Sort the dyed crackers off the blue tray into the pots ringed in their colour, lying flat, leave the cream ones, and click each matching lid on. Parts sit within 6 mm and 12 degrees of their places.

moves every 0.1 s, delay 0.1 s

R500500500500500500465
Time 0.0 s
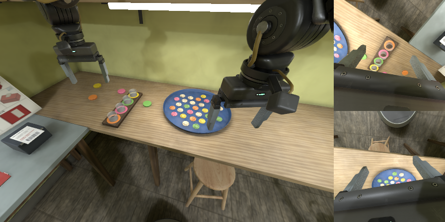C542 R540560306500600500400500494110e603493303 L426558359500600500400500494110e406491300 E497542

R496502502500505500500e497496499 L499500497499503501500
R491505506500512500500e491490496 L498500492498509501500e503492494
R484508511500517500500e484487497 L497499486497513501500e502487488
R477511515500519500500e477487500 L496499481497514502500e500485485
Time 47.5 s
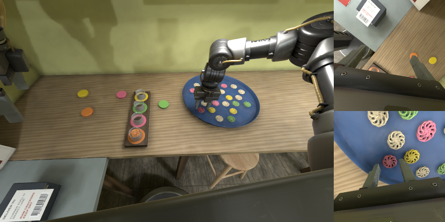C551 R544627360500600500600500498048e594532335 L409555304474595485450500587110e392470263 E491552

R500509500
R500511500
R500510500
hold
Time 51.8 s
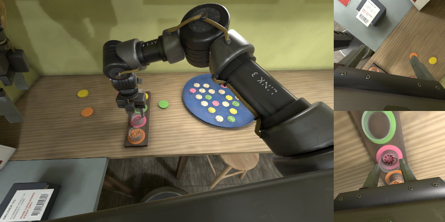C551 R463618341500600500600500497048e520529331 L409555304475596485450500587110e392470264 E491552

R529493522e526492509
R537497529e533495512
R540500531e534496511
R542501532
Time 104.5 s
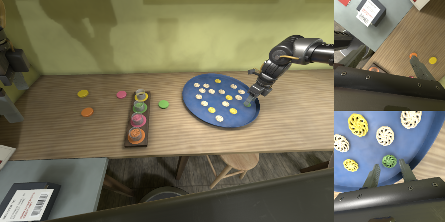C551 R611628370500600500583500555048e626534316 L409555304474596485450500587110e392470263 E491552

R499509501e500511502
R500505500e500506501
R500502500e500501500
Re500500500
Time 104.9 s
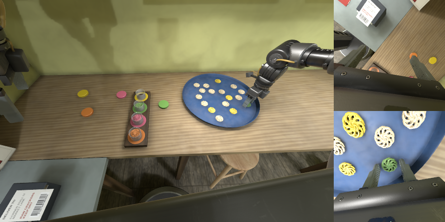C551 R611632370500600500583500555048e626538316 L409555304474595485450500587110e392470263 E491552

hold
R499499500500500500488
hold
R500500500
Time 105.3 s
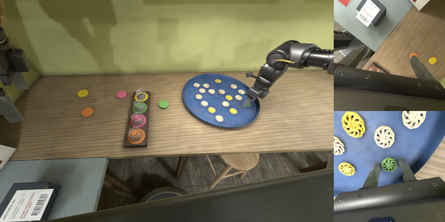C551 R611632370500600500583500555045e626538316 L409555304474595485450500587110e392470263 E491552

hold
R500498500
R498489500
R494477499
R483468499
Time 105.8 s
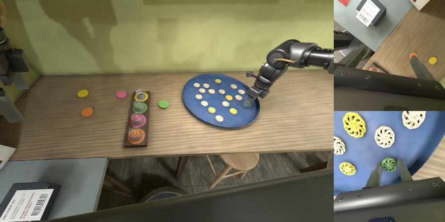C551 R611630370500600500583500555039e626537316 L409555304474595485450500587110e392470263 E491552

R470466498
R457472497
R450483497
R445491497
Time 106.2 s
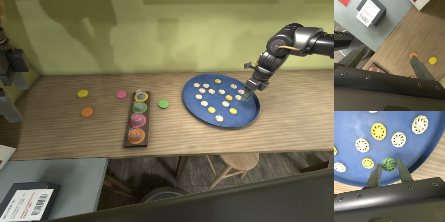C551 R599617370500600501583500555039e624531317 L409555304474595485450500587110e392470264 E491552

R443497497e472489519
R443499496e468487520
R444499496e466491520
R444500496
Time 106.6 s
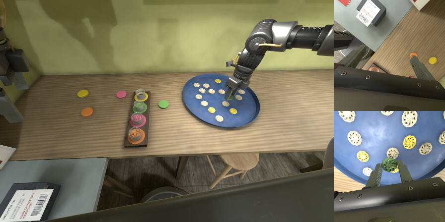C551 R576615368500600500583499555039e613526324 L409555304474595485450500587110e392470263 E491552

R444501496
R444500497
R444500496
R443499496
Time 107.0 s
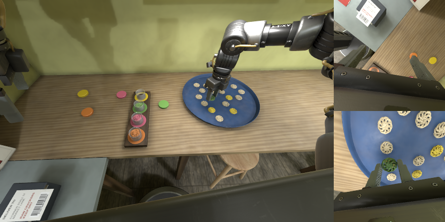C551 R552615367500600500583500555039e598526332 L409555304474595485450500587110e392470263 E491552

R443500496
R443500497e451500512
R444500497e450499509
R444500496e449499506
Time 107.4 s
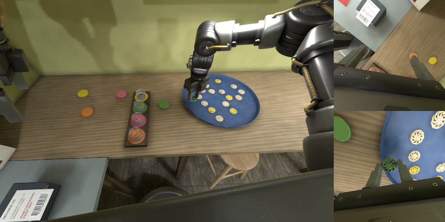C551 R528615365500600500583500555039e579526338 L409555304474595485450500587110e392470263 E491552

R444500496e446494502
R444500497e445495499
R444499497e446501497
R443500496e446504494
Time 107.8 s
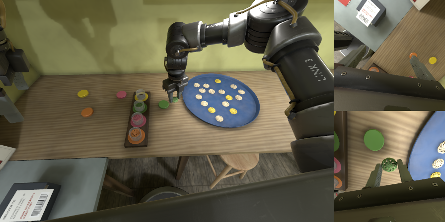C551 R505615364500600500583500555039e556524339 L409555304474595485450500587110e392470263 E491552

R444500496
R445500496500500500500
R445500496
R450501497
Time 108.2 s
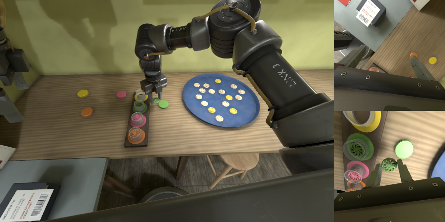C551 R481615362500600500583500555039e533526336 L409555304474595485450500587110e392470263 E491552

R458503497
R473507499
R484509500
R494506500
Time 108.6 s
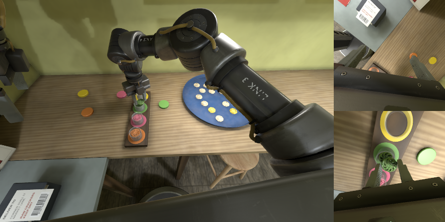C551 R463617361501600500583500555039e513531328 L409555304475596485450500587110e393470264 E491552

hold
hold
hold
R500500500500500500509
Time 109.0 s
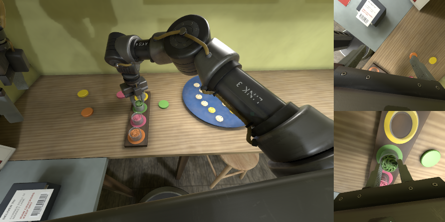C551 R461618361500600500583500555039e511533327 L409555304474595485450500587110e392470263 E491552

hold
hold
hold
R502499501
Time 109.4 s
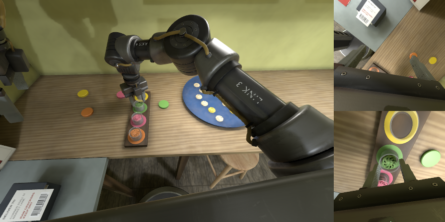C551 R461618361500600500583500555048e511533327 L409555304474596485450500587110e392470263 E491552

R507493504501501501500
R515488508502503502500
R528490514503503502500
R540495520503503502500
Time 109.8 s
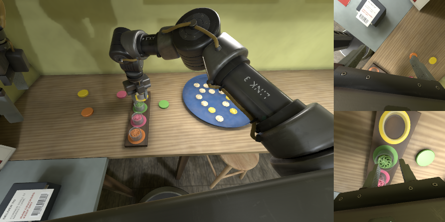C551 R466615364499600502585500553048e516531329 L409555304475596485450500587110e393470263 E491552

R547499523503503502500
R548500524502503502500
R548500525502503501500
R548499524503503501500
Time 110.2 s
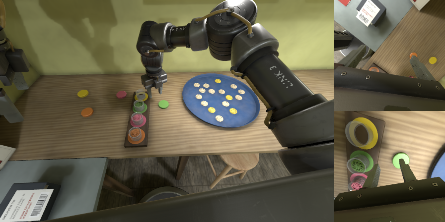C551 R485615373496600506587500550048e535528337 L409555304474596485450500587110e392470263 E491552

R549499524503504501500
R550499525503504502500
R549500525503503502500
R549500525503503501500
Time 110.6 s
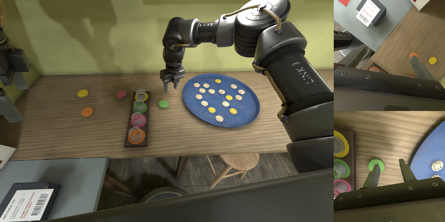C551 R506615384494599511589500545048e553527340 L409555304475596485450500587110e392470263 E491552

R548500524503503501500e533497499
R548499525503503501500
R548499524503503501500
R549500524503504501500
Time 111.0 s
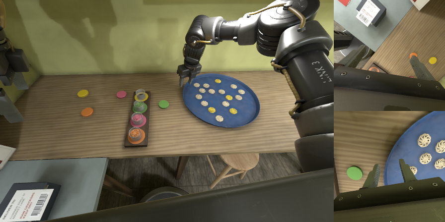C551 R526614394493599515591500541048e568527340 L409555304475596485450500587110e392470263 E491552

R549500525504504502500
R548500525504503501500
R548500524503503501500
R548500525503503501500
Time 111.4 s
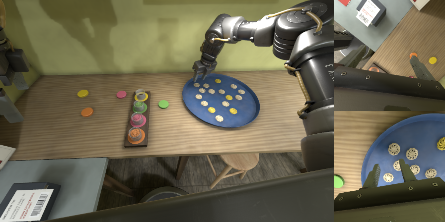C551 R544615403492598520593500537048e580528339 L409555304474596485450500587110e392470263 E491552

R549501525503503501500
R549503525504503501500
R549507524504504501500
R545511523504503501500e502526503
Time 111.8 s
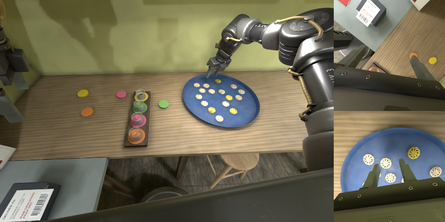C551 R567616415491596525595500532048e586532338 L409555304474596485450500587110e392470263 E491552

R537518519503503501500
R528524514503503501500
R516522509
R507516504
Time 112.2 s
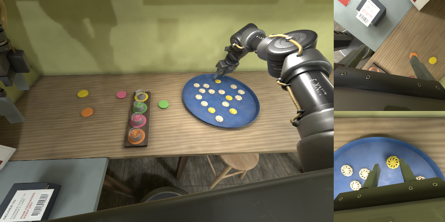C551 R582624422491595529596501528048e585544339 L409555304474595485450500587110e392470263 E491552

R501508501501501499500
hold
R500500500
hold
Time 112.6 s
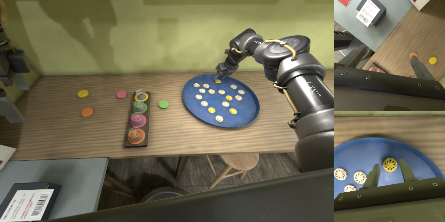C551 R583627423492595530596500528048e585547340 L409555304474596485450500587110e392470264 E491552

R500501500
R500505500
R500509500
R500511500
R500509500
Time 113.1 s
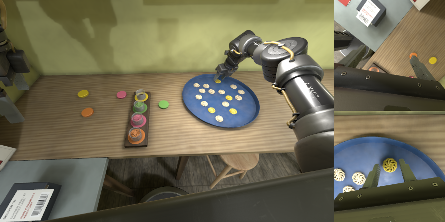C551 R583629423492595530596500528048e584549340 L409555304474596485450500587110e392470264 E491552

hold
R500502500
hold
hold
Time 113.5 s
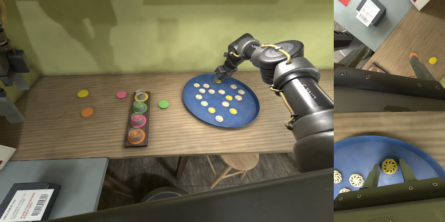C551 R582632423492595530596500528048e583551340 L409555304474595485450500587110e392470264 E491552

R500499500500500500489
hold
hold
hold
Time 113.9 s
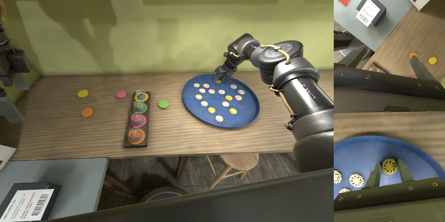C551 R582632423492595530596500528039e583551340 L409555304474595485450500587110e392470264 E491552

R500498500
R498490499
R495479498
R486470495
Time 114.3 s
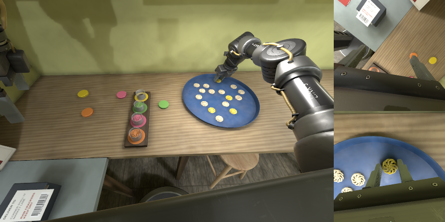C551 R582629423492595530596500527039e584549340 L409555304474595485450500587110e392470263 E491552

R474466492
R463472488
R456481485
R451490484
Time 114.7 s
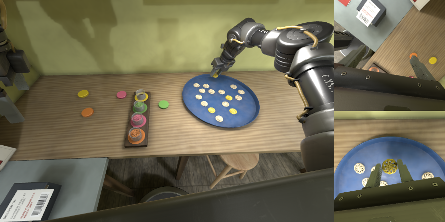C551 R570617419492595530596499527039e588539339 L409555304474595485450500587110e392470264 E491552

R450495484
R449499483
R450500483
R450500483
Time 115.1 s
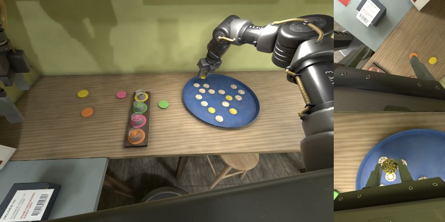C551 R549615412492595530596499527039e585535339 L409555304474595485450500587110e392470264 E491552

R449500484499500501500
R449500484
R450500484
R450500483
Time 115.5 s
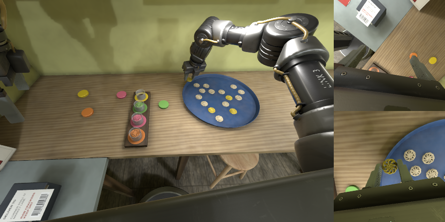C551 R530615406491595530596500527039e575535341 L409555304474595485450500587110e392470264 E491552

R450500483
R450500484
R450500484e462498499
R451500484
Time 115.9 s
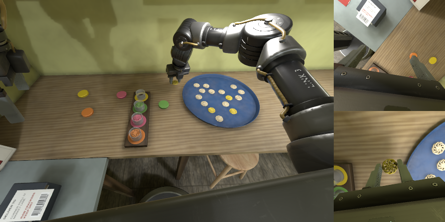C551 R506615399491595529596500527039e561535342 L409555304474595485450500587110e392470264 E491552

R451499483
R450499483
R450500484
R450500484
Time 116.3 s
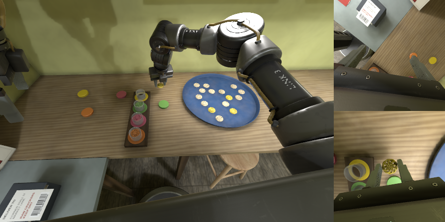C551 R485615392491595529596500527039e544535340 L409555304474595485450500587110e392470263 E491552

R451500484
R456502485
R463504487
R475506492
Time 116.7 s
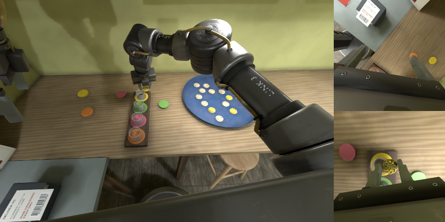C551 R466615385491595529596500527039e525537335 L409555304474595485450500587110e393470263 E491552

R487508496
R495506498
hold
R500500500
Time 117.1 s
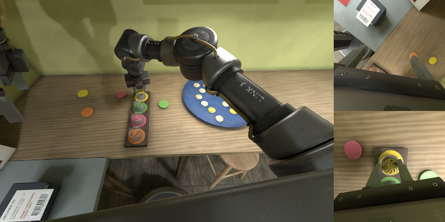C551 R460618383491595529596500527039e517540331 L409555304474595485450500587110e392470263 E491552

hold
R500500500500500500509
hold
hold
hold
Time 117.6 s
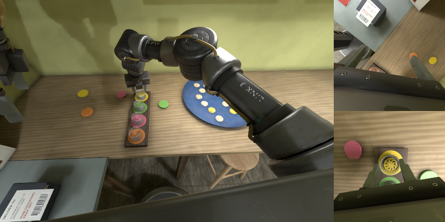C551 R460618383491595529596500527048e517540331 L409555304474596485450500587110e392470263 E491552

R502499500500499500500
R509494500
R518489500499498500500
R534491501499497499500
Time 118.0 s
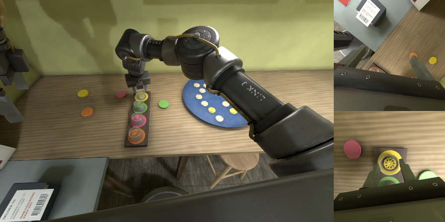C551 R461618383491595529596500528048e519539332 L409555304475596485450500587110e393470263 E491552

R547496501498497499500
R554499500498498500500
R556500501498498500500e558493513
R556500500498498499500e556493508
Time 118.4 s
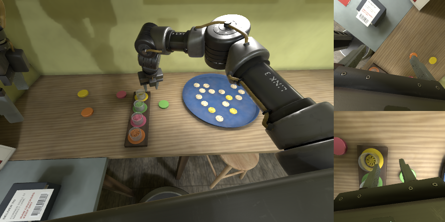C551 R479615384491596527595500532048e539535339 L409555304475596485450500587110e392470263 E491552

R556500500498498499500e555493504
R556500500498497499500e554495501
R557500501498497499500
R556500501498498500500
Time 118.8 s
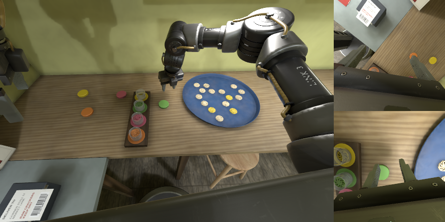C551 R503614384491596525594500535048e562532341 L409554304475596485450500587110e393470263 E491552

R557500500498498500500
R557500500498497499500
R556500500
R555500500498498499500
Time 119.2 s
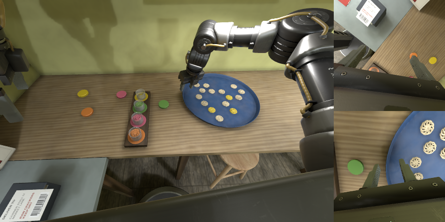C551 R527614384490597522592500539048e584532338 L409554304475596485450500587110e392470263 E491552

R555500500498497499500
R556500501498497499500
R557500501499498499500
R556501500499498499500e533498482
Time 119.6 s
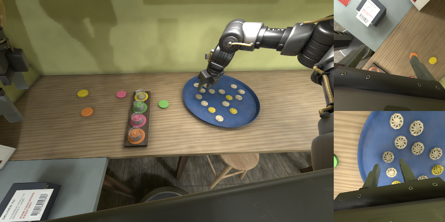C551 R547615384491598520591500542048e602532332 L409554304475596485450500587110e392470263 E491552

R556503500498498499500
R555507501498498499500
R553512501499498499500
R544518500499497499500
